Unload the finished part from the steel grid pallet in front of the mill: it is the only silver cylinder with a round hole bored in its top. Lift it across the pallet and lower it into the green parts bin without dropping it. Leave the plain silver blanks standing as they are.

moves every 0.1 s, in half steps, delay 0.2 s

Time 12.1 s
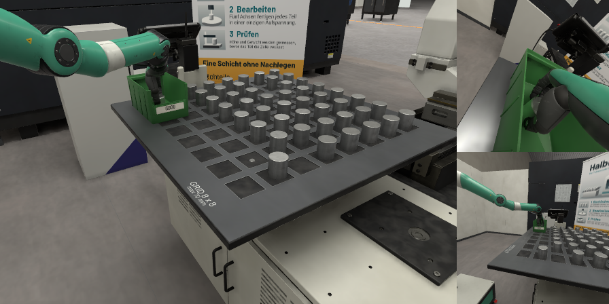C528 R431600537501600504474497597057t522520653i530596655m505598654

hold
R500496500
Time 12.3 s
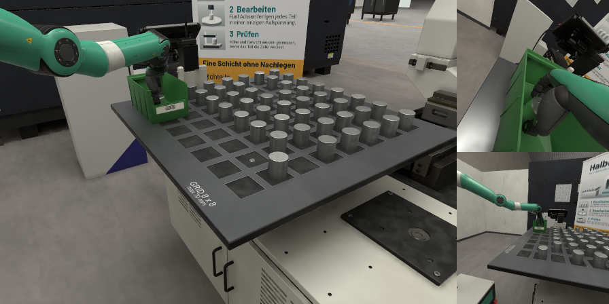C528 R431600537501600504474497597071t522513653i530604655m505605654

R500484500
R502466499
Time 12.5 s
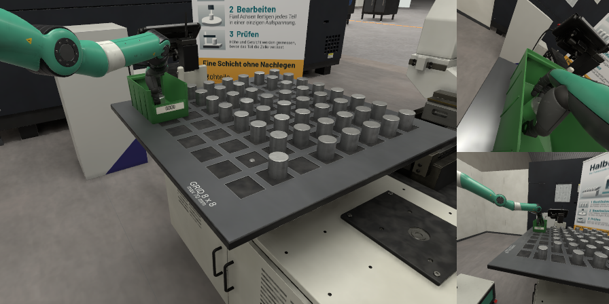C528 R431600537501600504474497597072t522512653i530604655m505605655

R502440499
R500418500
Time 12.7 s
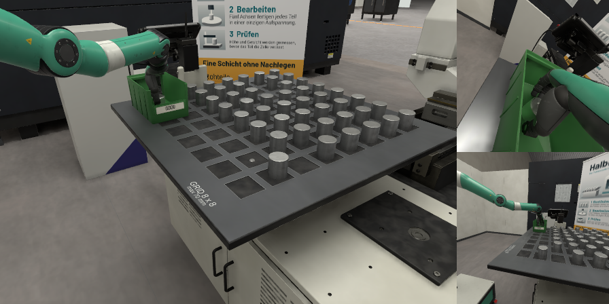C528 R431598537501600504474497597072t522512653i530604655m505604655

R501406502
R501402504498500501500
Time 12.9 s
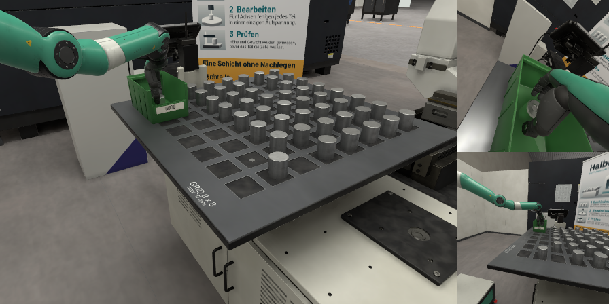C528 R431592537501600504474496597072t522512653i530604655m505604655

R501406502
R498418501
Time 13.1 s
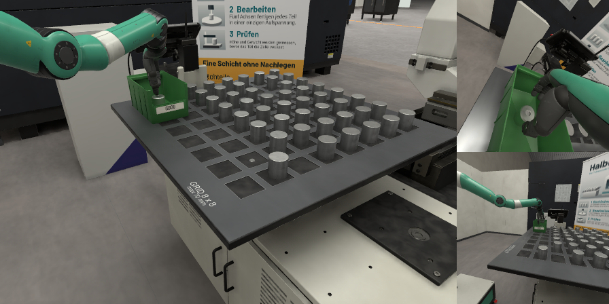C528 R431582537501600504474496597072t522512653i530604655m505604655

R497440499
R499460498
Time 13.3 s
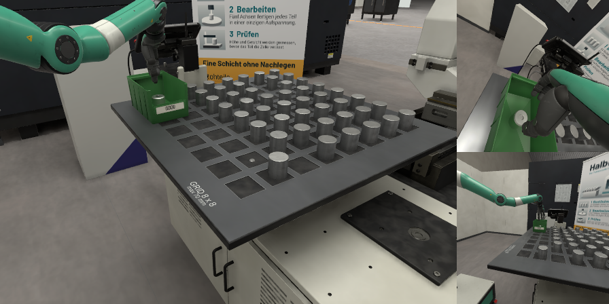C528 R431571537501600504474497597072t522512653i530604655m505604655

R500480500
hold
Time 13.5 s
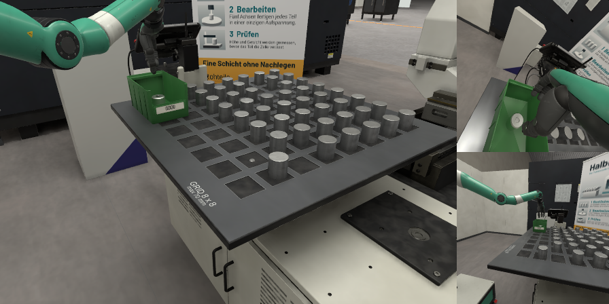C528 R431564537501600504474497597072t522512653i530604655m505604655

hold
hold
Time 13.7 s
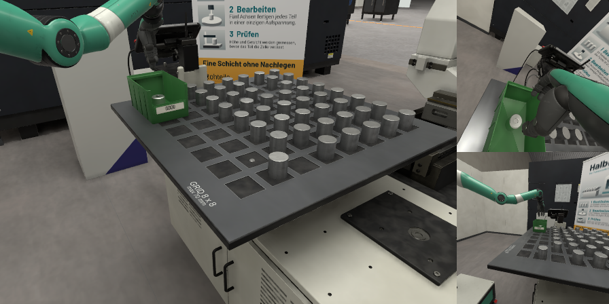C528 R431562537501600504474497597072t522512653i530604655m505604655

hold
hold
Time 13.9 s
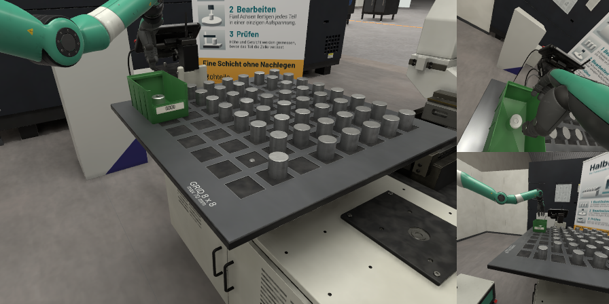C528 R431562537501600503474497597072t522512653i530604655m505604655

hold
hold
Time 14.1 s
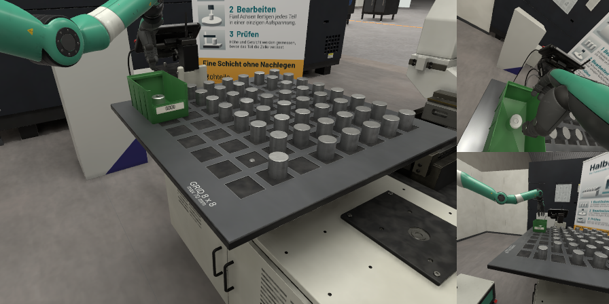C528 R431562537501600503474497597072t522512653i530604655m505604655

hold
hold
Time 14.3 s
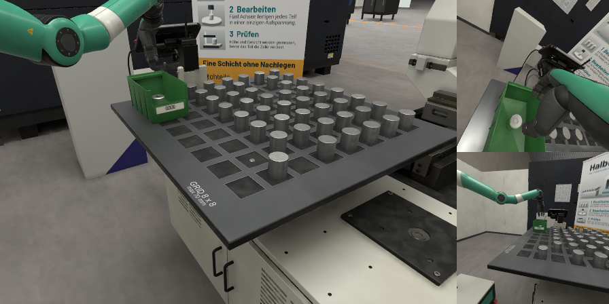C528 R431562537501600503474497597072t522512653i530604655m505604655

hold
hold
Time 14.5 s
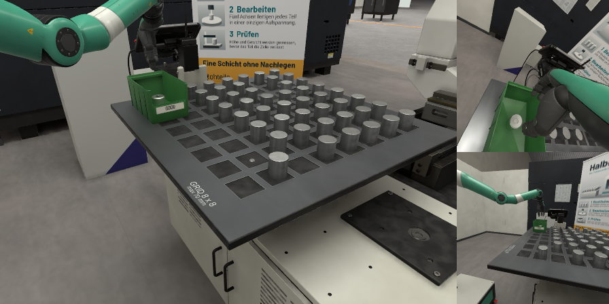C528 R431562537501600503474497597072t522512653i530604655m505604655

done
